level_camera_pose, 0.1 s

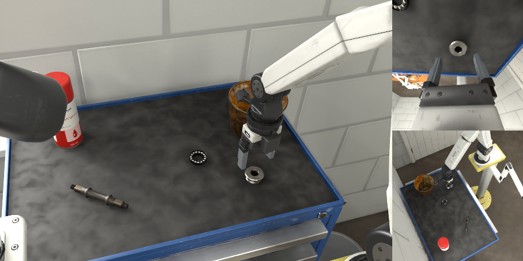R 149 616 595, 0 100 0, 88 0 47, 61. Camera 679, 2 67 74, 100 -3 0
R537654399500600500588500547061

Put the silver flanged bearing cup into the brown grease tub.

R538654398500600500588500547061
